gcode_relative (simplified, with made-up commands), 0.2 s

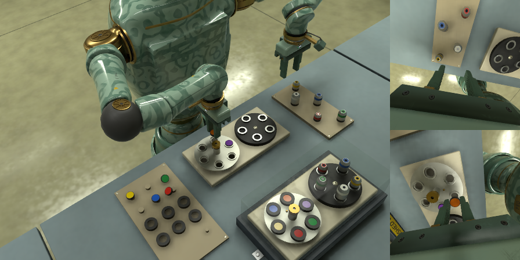R 324 -65 927, 0 -1 -100, -100 0 0, 24. L 317 261 985, -1 0 -100, 0 -100 0, 47. Camera 936 -494 1764, -58 34 -74, 58 81 -8

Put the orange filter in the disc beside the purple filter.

T1 G91 G1 X-0.3 Y0.3 Z-11.6 A0.0 B0.0 C0.0 S21.8
